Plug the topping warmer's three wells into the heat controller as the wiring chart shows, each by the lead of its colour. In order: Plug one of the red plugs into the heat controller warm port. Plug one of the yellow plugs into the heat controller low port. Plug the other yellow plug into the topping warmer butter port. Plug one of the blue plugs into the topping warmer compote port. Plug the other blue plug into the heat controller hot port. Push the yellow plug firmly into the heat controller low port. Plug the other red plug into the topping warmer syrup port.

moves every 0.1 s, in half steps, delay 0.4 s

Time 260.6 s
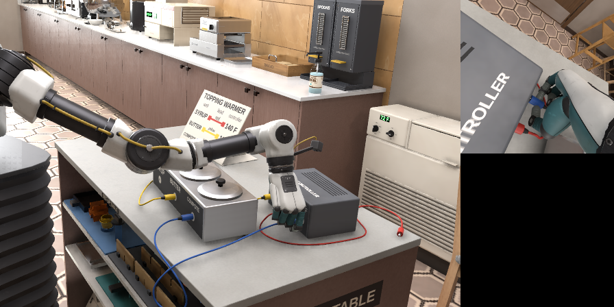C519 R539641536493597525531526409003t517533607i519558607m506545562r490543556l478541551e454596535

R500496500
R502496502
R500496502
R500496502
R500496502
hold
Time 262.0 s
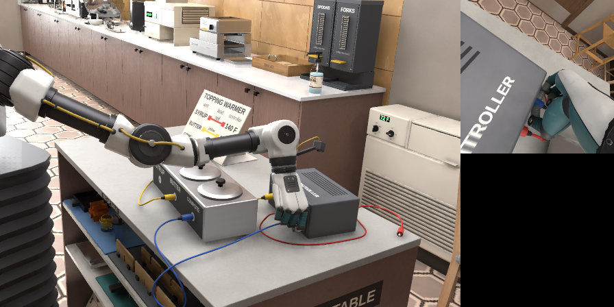C519 R541642537493597525531526409003t519533606i519558608m506545562r490543556l478541551e455593537

Rt500504498
R496494500
hold
hold
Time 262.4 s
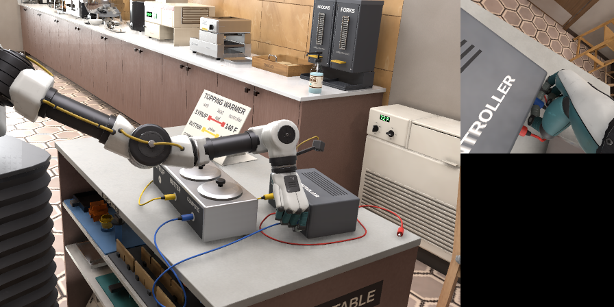C519 R541641537492597525534526410003t519534606i518558608m506545562r490543556l478541551e455594537

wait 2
R498496500
hold
R498494502
hold
R498494500
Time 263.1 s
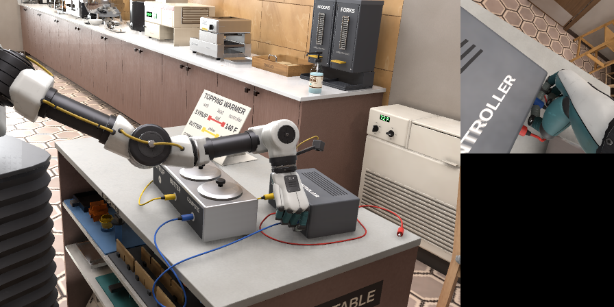C519 R541641537492597525535526410003t519534606i518558608m506545562r490543556l478541551e455594537

hold
hold
hold
R496496500500500498500
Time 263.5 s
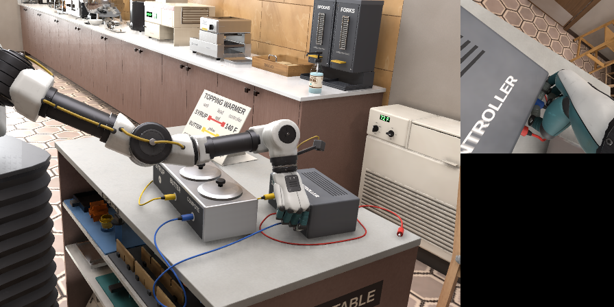C519 R542641537492597525535526410003t518534606i518558608m506545562r490543556l478541551e455593538

hold
R498496500502500496500
hold
R498496502502500496500
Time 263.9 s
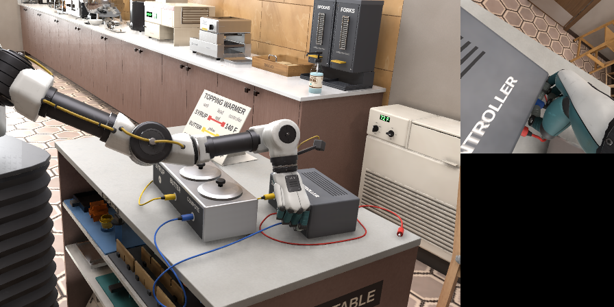C519 R542641537492597525535526410003t518534606i518558608m506545562r490543556l478541551e455592538

hold
hold
hold
R498494502502502498500
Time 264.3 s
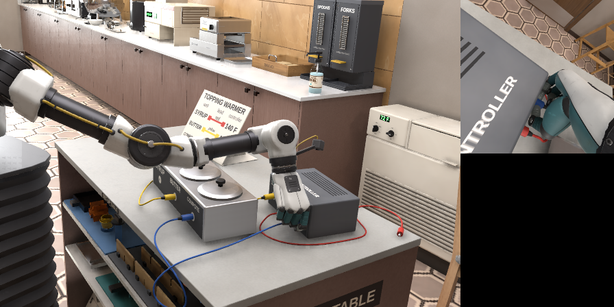C519 R542641537494597525535526410003t518534606i518558608m506545562r490543556l478541551e454594537

R500492502502502496500
R500492502503502494500
R500492502503502494500
R500494500503502494500
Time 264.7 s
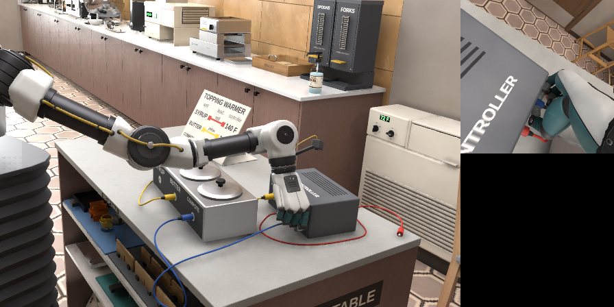C519 R542641537495597526535526410003t518534606i518558608m506545562r490543556l478541551e454594536

R500494502501502494500
R500494502501500494500
R500494504503500494500
R502494502503502494500
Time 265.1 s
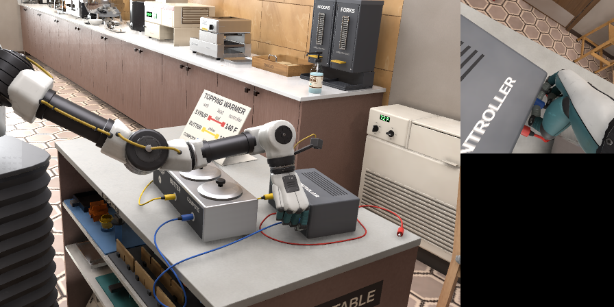C519 R543641538499596528534526410003t518534606i518558608m506545562r490543556l478541551e453596534

R502496502502502496500
R500494502502502496500t500504499i501494497
R500494504502500496500
R500494502
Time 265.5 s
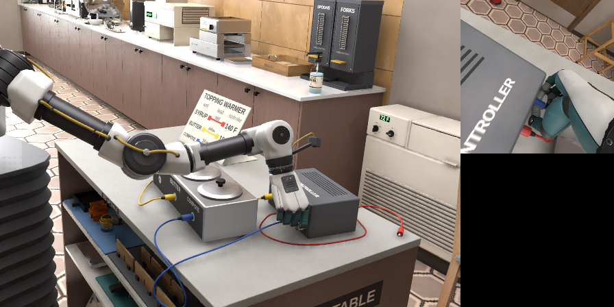C519 R543641538504596529535526410002t518534606i518558608m506545562r490543556l478541551e452598532

hold
hold
Rt501505498i501493497
R498496502t502505498
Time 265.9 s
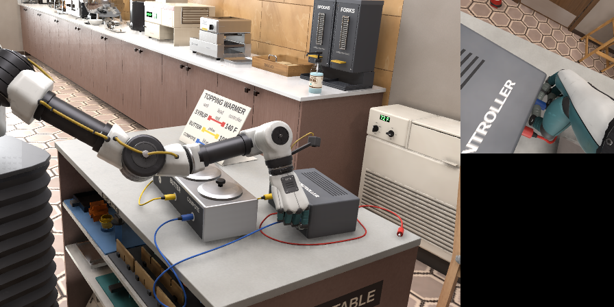C519 R544641538506595530535526410001t517534606i519557607m506545562r490543556l478541551e452599531

R498498502t502506498
hold
R500498502
R502498502
R502498504
R502498504
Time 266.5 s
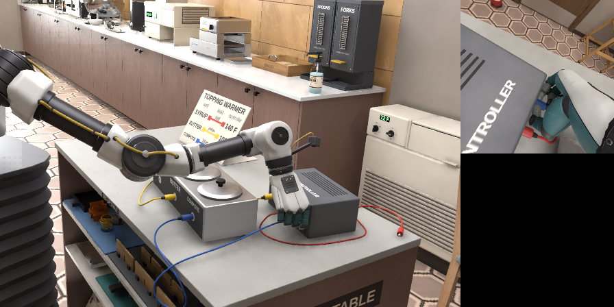C519 R544641538507595530535526410001t517535606i519556608m506545562r490543556l478541551e452599531

hold
hold
hold
hold
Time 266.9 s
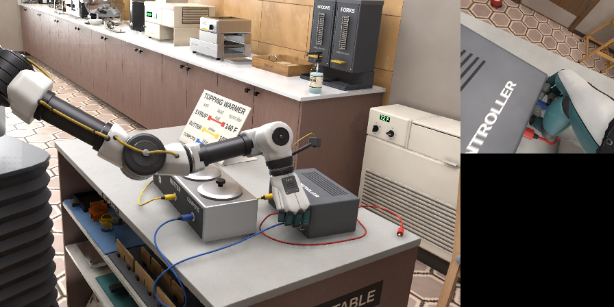C519 R545641538507595530535526410001t517535606i519556608m506545562r490543556l478541551e452598532

R496496502
R494496501
R494496501
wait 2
Rt501504499i501494497
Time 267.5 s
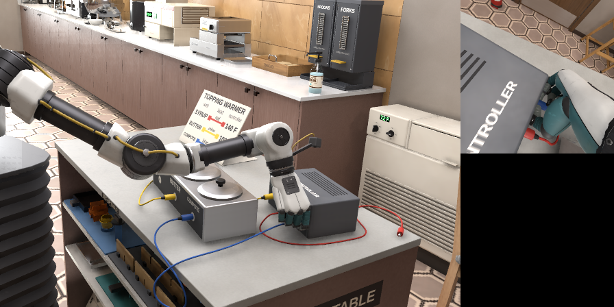C519 R545641538507595530535526410001t517535606i519556608m506545562r490543556l478541551e452598532

Rt500501499i500498499
Rt500499500i500501500
Rt500497500i500503500
Rt500495500i499505499
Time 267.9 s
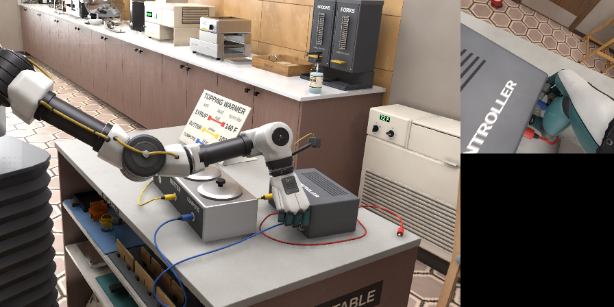C519 R544641538507595530535526410001t517535606i519556608m506545562r490543556l478541551e452599531

Rt500493501i499507499m500499505r500498503l500500503
Rt500498500i499505500m500499506r500499503l500499503
Rm500501507r500498506l501498506
Rm500500506r500500504
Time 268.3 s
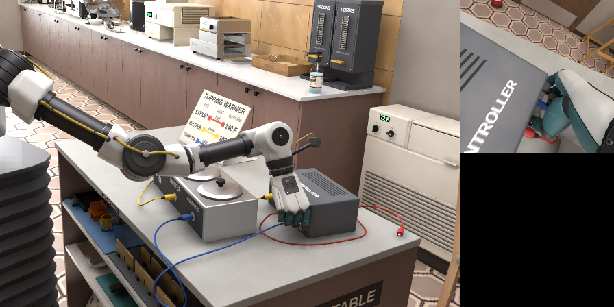C519 R544641538506595530535526410004t517532606i518559608m506545562r490543556l478541551e452599531

R494496499m500500505r500500504l500500503
R492496499m500499504r500500502l500500502
R490496497r500500502
R490494497498500502500
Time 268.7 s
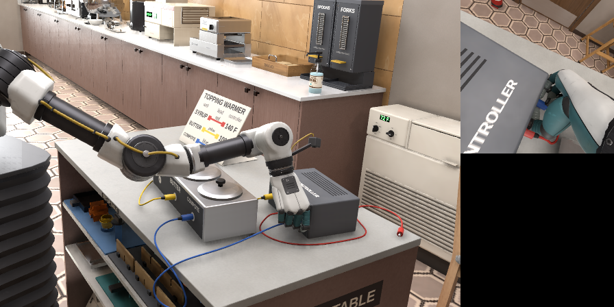C519 R544642538506595530535526410011t517529606i518565607m506544569r490541561l478540556e452599531

R488494497499498506500r500499501l500500501
R486496497497498506500r500499501
R483498494497498506500
R479498494497498506500r500500501
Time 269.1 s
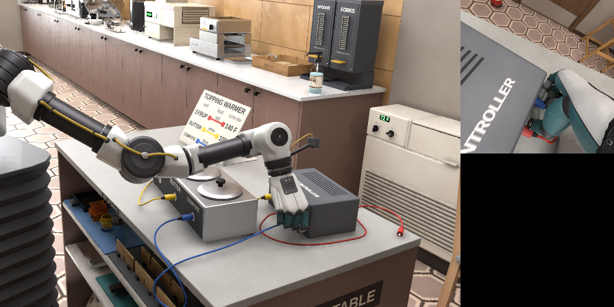C519 R543642538506595530535526410010t517529606i517565608m507543574r490541564l478539559e451600530

R477496492497498508500
R479496494499498506500
R485496495498498504500
R492496497
